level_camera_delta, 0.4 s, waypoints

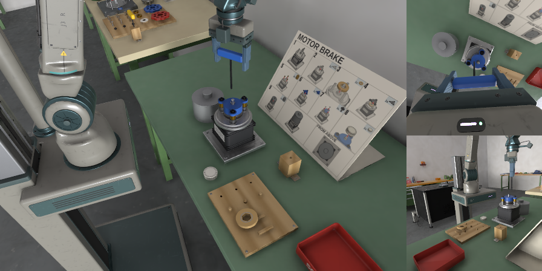R 44 440 745, 0 100 1, 79 0 -62, 84. Base. Camera 737, -6 70 72, 100 8 0

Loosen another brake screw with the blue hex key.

R481501501499601502490 B500500500
